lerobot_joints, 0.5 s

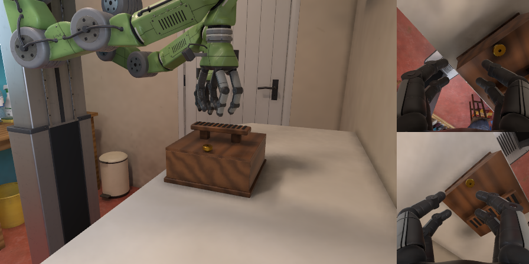R joints -11 8 84 19 123 143 -7, 561 -108 217, 0 0 -100, -78 63 0, 50, tips 18 -37 147, 18 30 146, -18 30 146, -18 -30 146. L joints -10 -24 81 61 104 165 -105, 455 135 166, -1 0 -100, 77 -63 -1, 56, tips 18 39 146, 18 -33 147, -18 -33 147, -18 33 147. Torso joints 835. Base. Camera 763 -740 333, -36 90 -26, 93 37 0
{"right_j1.pos": -10.7, "right_j2.pos": 7.5, "right_j3.pos": 84.3, "right_j4.pos": 18.9, "right_j5.pos": 123.2, "right_j6.pos": 143.4, "right_j7.pos": -7.0, "right_grip.pos": 40, "right_thumb_x.pos": 18.4, "right_thumb_y.pos": -36.7, "right_thumb_z.pos": 146.6, "right_index_x.pos": 18.4, "right_index_y.pos": 29.7, "right_index_z.pos": 146.1, "right_middle_x.pos": -18.4, "right_middle_y.pos": 29.7, "right_middle_z.pos": 146.1, "right_ring_x.pos": -18.4, "right_ring_y.pos": -29.7, "right_ring_z.pos": 146.1, "left_j1.pos": -9.6, "left_j2.pos": -23.7, "left_j3.pos": 81.2, "left_j4.pos": 60.6, "left_j5.pos": 104.3, "left_j6.pos": 165.3, "left_j7.pos": -105.2, "left_grip.pos": 44, "left_thumb_x.pos": 18.4, "left_thumb_y.pos": 39.0, "left_thumb_z.pos": 146.4, "left_index_x.pos": 18.4, "left_index_y.pos": -32.9, "left_index_z.pos": 146.8, "left_middle_x.pos": -18.4, "left_middle_y.pos": -32.9, "left_middle_z.pos": 146.8, "left_ring_x.pos": -18.4, "left_ring_y.pos": 32.9, "left_ring_z.pos": 146.8, "t1.pos": 834.9, "forward.pos": 0.0, "left.pos": 0.0, "turn_left.pos": 0.0}

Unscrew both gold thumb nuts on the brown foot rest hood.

{"right_j1.pos": -11.6, "right_j2.pos": 1.2, "right_j3.pos": 85.7, "right_j4.pos": 20.3, "right_j5.pos": 128.2, "right_j6.pos": 136.7, "right_j7.pos": -21.7, "right_grip.pos": 40, "right_thumb_x.pos": 18.4, "right_thumb_y.pos": -33.5, "right_thumb_z.pos": 146.8, "right_index_x.pos": 18.4, "right_index_y.pos": 33.4, "right_index_z.pos": 146.6, "right_middle_x.pos": -18.4, "right_middle_y.pos": 33.4, "right_middle_z.pos": 146.6, "right_ring_x.pos": -18.4, "right_ring_y.pos": -33.4, "right_ring_z.pos": 146.6, "left_j1.pos": -10.8, "left_j2.pos": -10.4, "left_j3.pos": 71.7, "left_j4.pos": 55.7, "left_j5.pos": 109.9, "left_j6.pos": 159.1, "left_j7.pos": -77.6, "left_grip.pos": 40, "left_thumb_x.pos": 18.4, "left_thumb_y.pos": 32.8, "left_thumb_z.pos": 146.9, "left_index_x.pos": 18.4, "left_index_y.pos": -33.0, "left_index_z.pos": 147.0, "left_middle_x.pos": -18.4, "left_middle_y.pos": -33.0, "left_middle_z.pos": 147.0, "left_ring_x.pos": -18.4, "left_ring_y.pos": 33.0, "left_ring_z.pos": 147.0, "t1.pos": 837.9, "forward.pos": -0.1, "left.pos": 0.0, "turn_left.pos": 0.0}
